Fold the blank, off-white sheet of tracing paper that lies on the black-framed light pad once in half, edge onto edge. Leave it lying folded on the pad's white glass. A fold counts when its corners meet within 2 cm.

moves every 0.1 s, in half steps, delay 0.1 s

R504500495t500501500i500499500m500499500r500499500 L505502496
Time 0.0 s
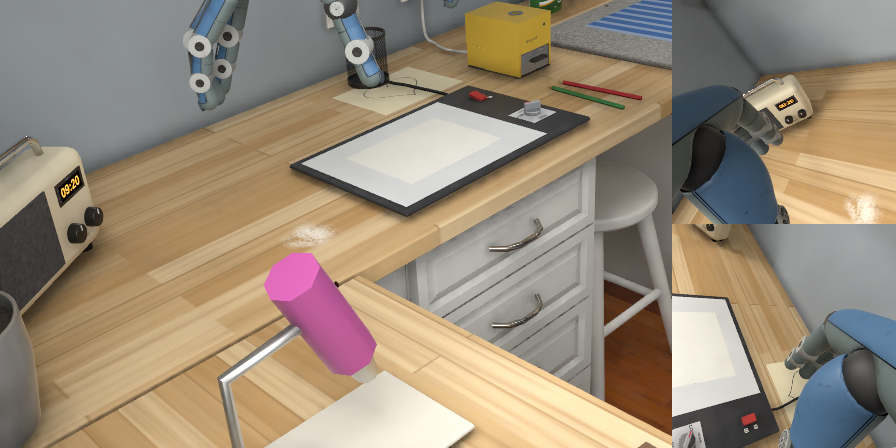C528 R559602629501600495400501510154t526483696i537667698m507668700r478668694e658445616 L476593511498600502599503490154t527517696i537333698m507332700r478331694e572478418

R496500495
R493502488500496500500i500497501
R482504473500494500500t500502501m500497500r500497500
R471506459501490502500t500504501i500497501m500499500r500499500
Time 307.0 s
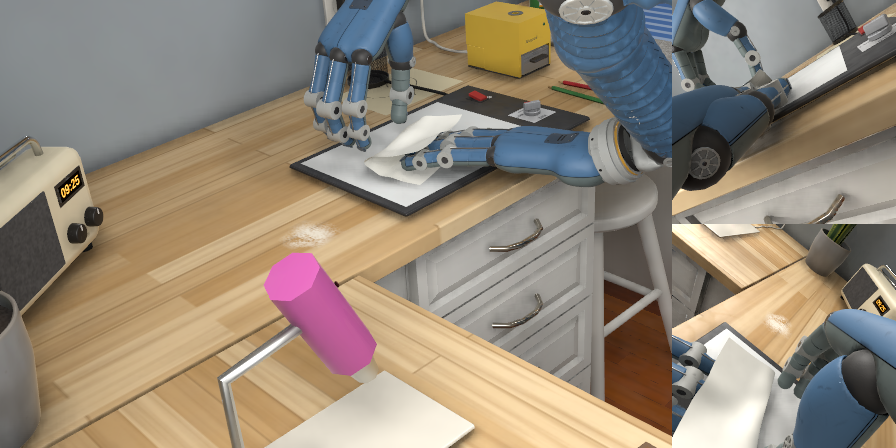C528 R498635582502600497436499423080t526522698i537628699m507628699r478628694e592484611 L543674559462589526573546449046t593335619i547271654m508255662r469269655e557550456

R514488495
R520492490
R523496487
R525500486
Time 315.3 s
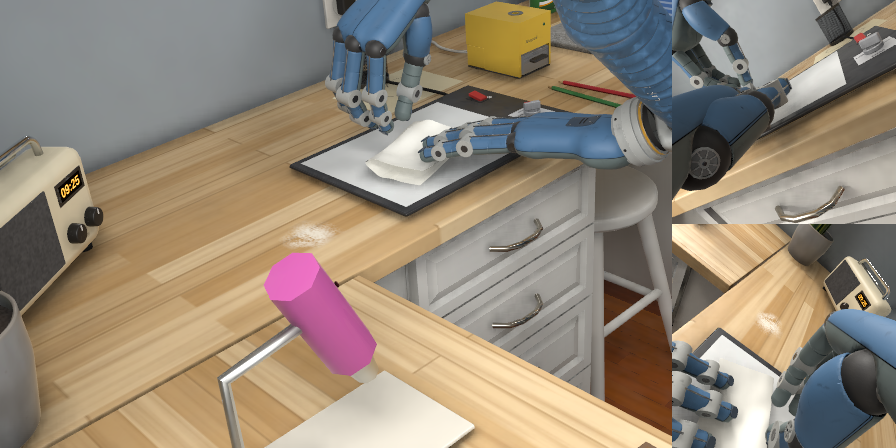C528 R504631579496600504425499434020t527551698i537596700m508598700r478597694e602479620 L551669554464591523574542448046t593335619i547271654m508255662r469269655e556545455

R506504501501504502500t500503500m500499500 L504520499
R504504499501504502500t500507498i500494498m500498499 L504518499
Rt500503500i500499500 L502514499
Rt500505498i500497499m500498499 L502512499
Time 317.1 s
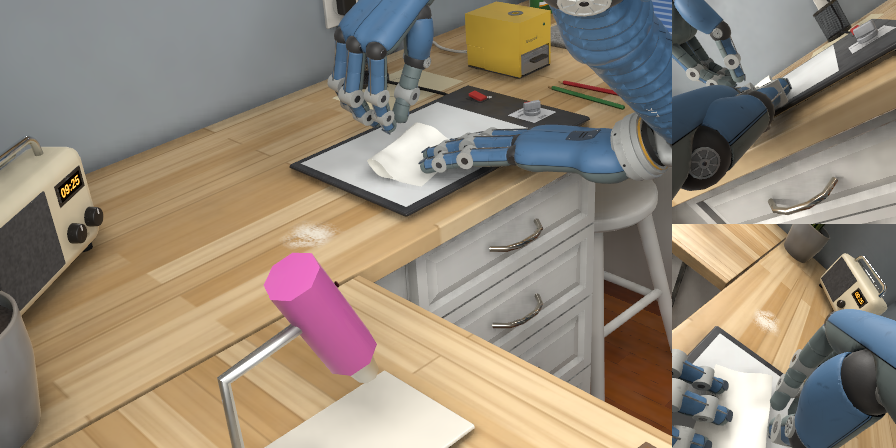C528 R504631579495600505424499435008t527557698i537591700m507592699r478593694e603480623 L551673554464590524574543448046t593335619i546271654m507255662r469269655e556548456

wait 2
R507508500
R507514500
R509518498 Lm501502502
R509520498 Li501501501
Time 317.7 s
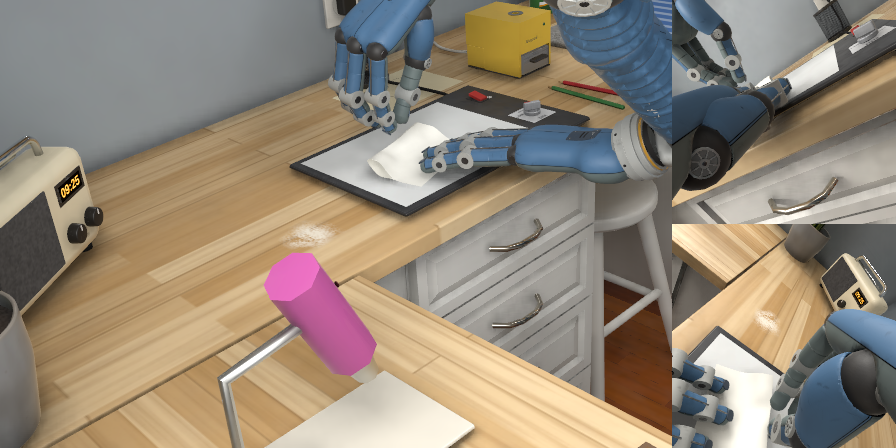C528 R505631579495600505424499435008t527557698i537591700m507592699r478593694e603481624 L551673554464590524574543448046t593335619i546271654m507255662r469269655e556548456

R507522500
R507522500
R506522501
R506522501
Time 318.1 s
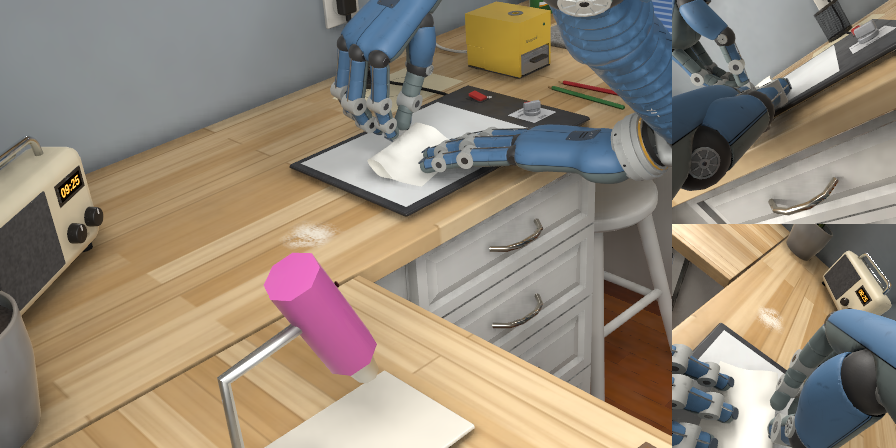C528 R505634578495600506424500435008t527557698i537591700m507592699r478593694e602484626 L551673554464590524574544448045t593335619i547272654m508256662r469269655e556548456

R504520502 Lm500501502
R500520503 Li500500501
R498518504
R496518505
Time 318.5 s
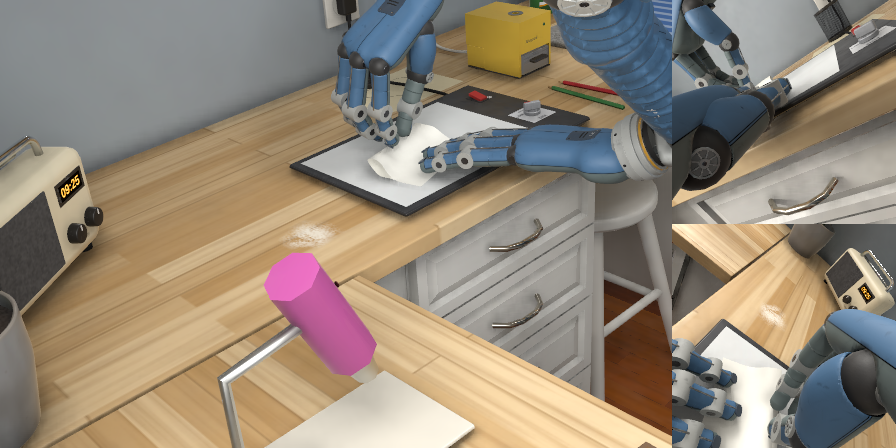C528 R505637579495600506424499435008t527557698i537591700m507592699r478593694e602487628 L551673554464590524574544448046t593335619i547271654m508255663r469269655e556548456

R498518504 Li499500500
R499518506 Lm500501501
R501516504 L503502500
R501516504
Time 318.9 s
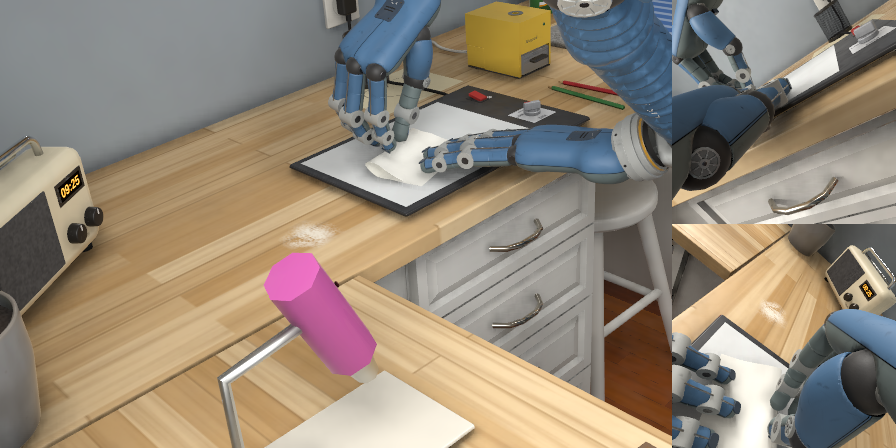C528 R503639579495600505424499435009t527557698i537591700m507592699r478593694e600489628 L551673554463590524574544448046t593335619i547271655m508255663r469269655e556549456

R502516503 L503500500i500501500m500502501
R502516503 L503498498
R504516502
R506514501 Li501500500
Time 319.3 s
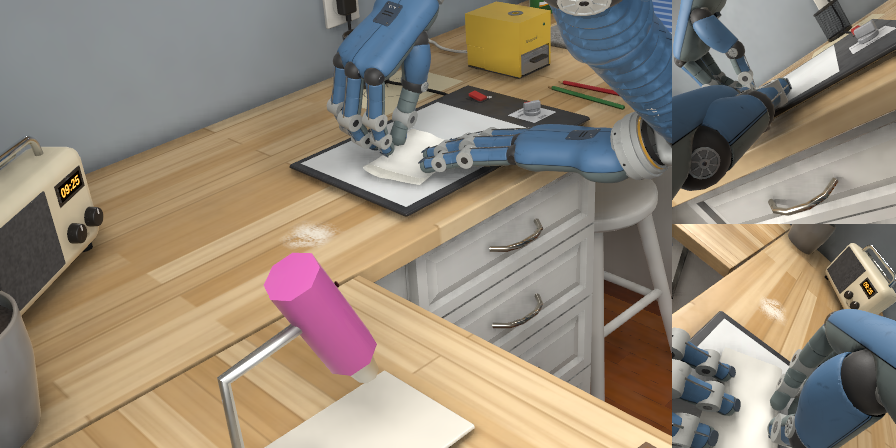C528 R503641580495600505424499435009t527558698i537592700m507592699r478593694e600491629 L551673554464590524574543448045t593335619i546272654m508256662r469269655e556548456

R506512501t500500501
R506512501
R506510501500502500500 Lm500500501
R506510501
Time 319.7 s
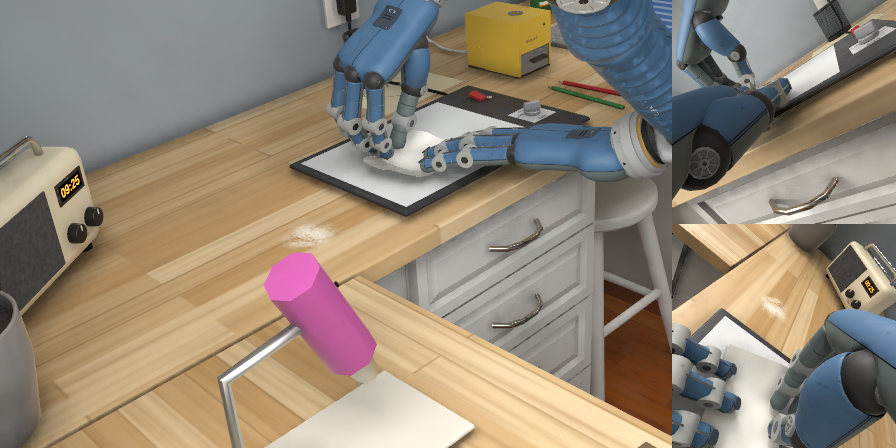C528 R503642580495600505424499435008t526558698i537592700m507592699r478593694e599492630 L551673554464590523574543448045t593335619i547271654m508256663r469269655e556548456

hold
hold
R506510501500500500500i500501500m500501500
R506512501500498500500i500502500
R506514501500494500500t500498499i500504500m500502500r500502500
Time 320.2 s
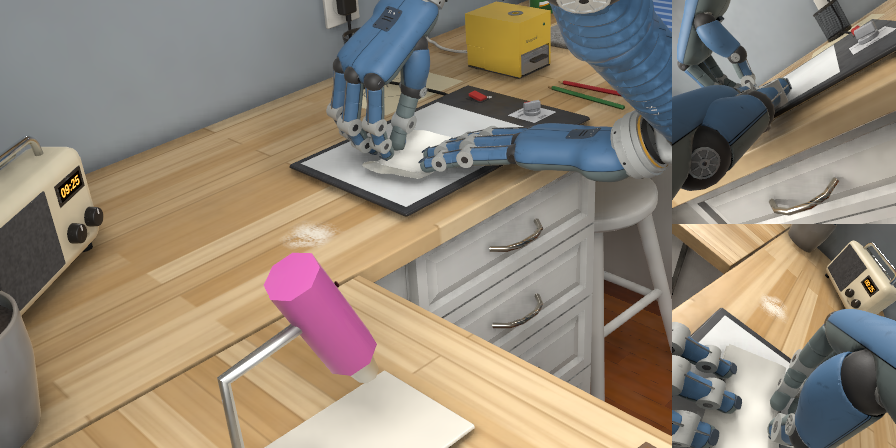C528 R502643580494600505424499435009t526557699i537591699m507592700r478593694e599493630 L551673554464590523574543448045t593335619i547271654m508256663r469269655e556548456

R504514502500492500500t500497499i500505501
R504514502500492500500t500495499i500507501m500503500r500504500
R504514502500492500500t500495500i500508502 Lm499500500
R505514504500492500500t500492500i500512502m500505500r500504500 L503502500
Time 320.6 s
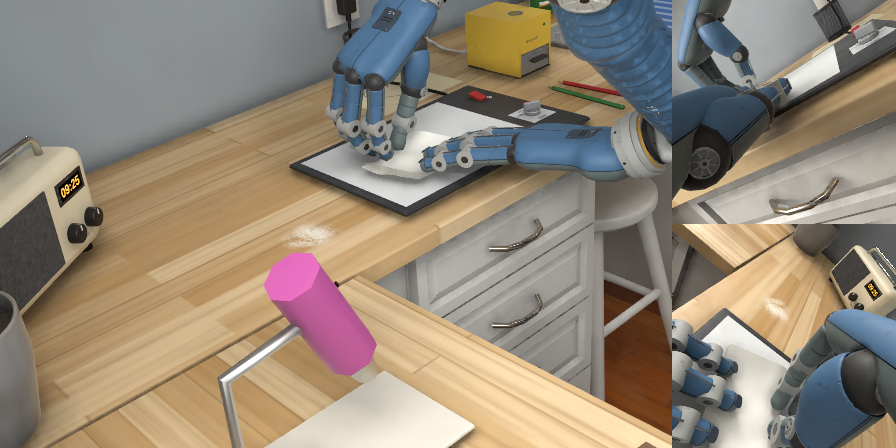C528 R502643580494600504426499433011t527556697i537592698m507594699r478595694e598493629 L551673554464590523574543448045t593335619i547271654m508256663r469269655e556548456

R505512504501492502500t500492501i501513502 Lm500500499
R505512504501492502500t499488501i501517502m500505500r500505500
R502512503503494500500t499489502i501517503
R502512503502494499500t499485501i500518502m500505500r500506500
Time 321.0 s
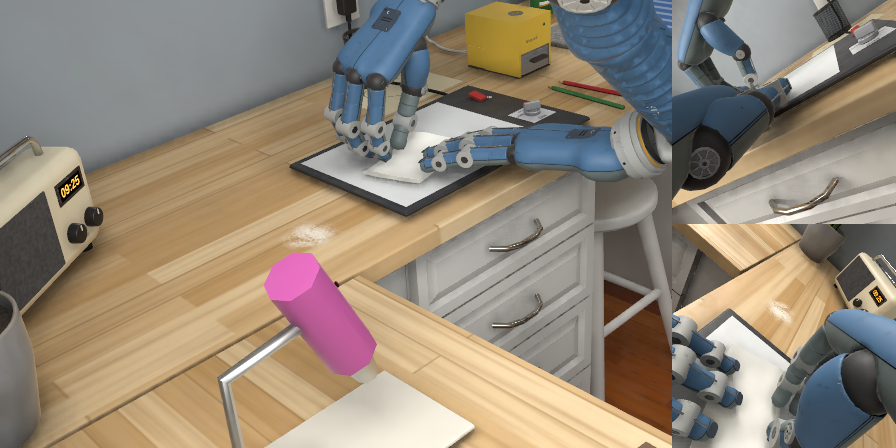C528 R502643580493600504430498429023t527551697i537599698m507600699r478601694e597492627 L551673554464590523574543448045t593335619i547271654m508256662r469269655e556548456

R502512503502494499500t499487501i500517502
R502512503502494499500t499484501i500519502m500506500r500506500
R504512502501494502500i500516502m500505500
Rt499485501i500519502m500507500r500507500
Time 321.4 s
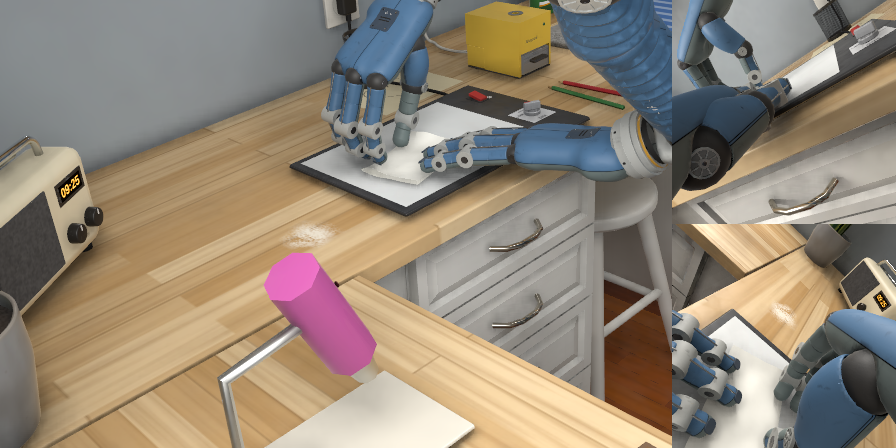C528 R501643580494600503433498426041t527540697i537609699m507606699r478607694e596491624 L551673554464590523574543448045t593335619i547271654m508256662r469269655e556548456

R505512504503496500500
R505512504503496500500t499484501i501517501m500507500r500507500
R504512505503496500500
R504512502502496499500t500486500i501517500m500508500r500507500
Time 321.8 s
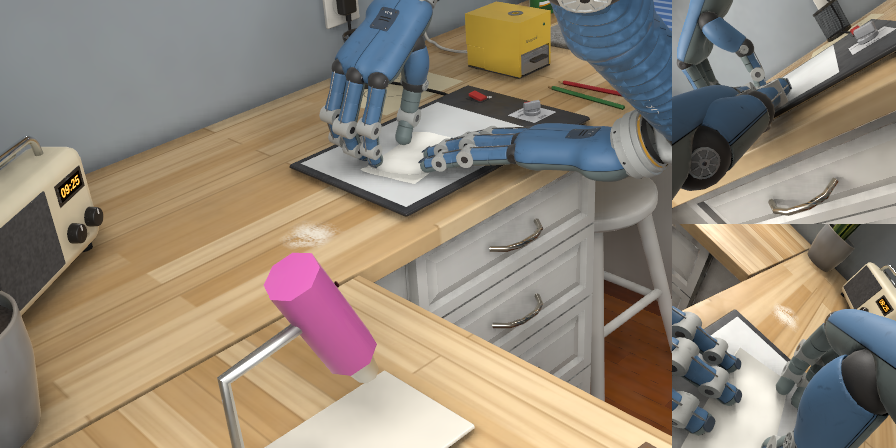C528 R501643580493600503435497424059t526531698i537618700m507612699r478613694e596491624 L551673554464590523574543448045t593335619i547271654m508256662r469269655e556548456

R505512504502496499500t500489500
Rt500487499i500513499m500508500r500508499
R504510502503498500500i500508500
R504510502501498502500t500488500i500508500m500507500r500508500
